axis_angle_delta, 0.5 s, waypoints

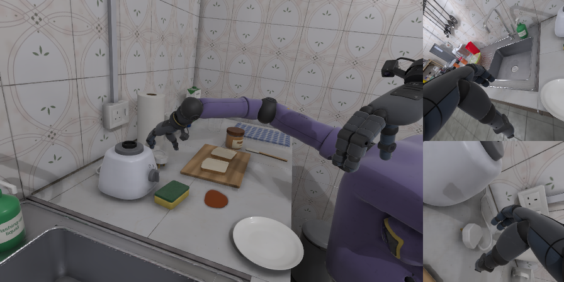R 569 -663 85, -23 -36 -91, 84 -54 0, 72, tips 17 -3 106, 26 84 107, 7 84 107. L 449 -61 314, 0 0 -100, -100 0 0, 83, tips 17 11 104, 26 -92 107, 7 -92 107. Camera 817 115 436, -46 -81 -36, -89 45 12

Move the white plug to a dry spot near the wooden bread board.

right position: 0.5 -0.3 -1.4; gripper: 7.1; thumb: 0.0 0.0 0.0; index: 0.0 0.0 0.0; middle: 0.0 0.0 0.0
left position: 0.0 0.0 0.0; rotation: -0.77 -0.64 -0.04 0.1
